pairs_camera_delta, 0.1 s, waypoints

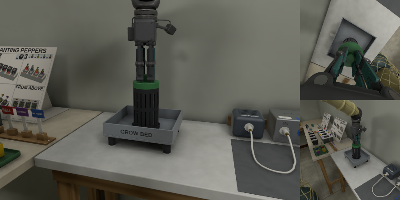R -12 -76 642, 0 96 27, -8 26 -96, 22. Camera 1099, 0 -96 -27

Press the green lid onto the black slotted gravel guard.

position x=+0 y=+0 z=+0 rotation rx=+0.4 ry=+0.2 rz=-0.2 grip=+18
